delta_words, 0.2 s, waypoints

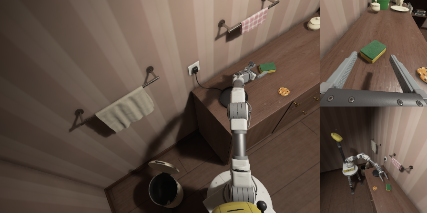R 417 1082 863, 71 42 56, 61 1 -79, 80. Camera 1973, -20 83 52, 97 23 0

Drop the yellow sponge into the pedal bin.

R right 3 down 4 away 5 ccw 1 tipright 1
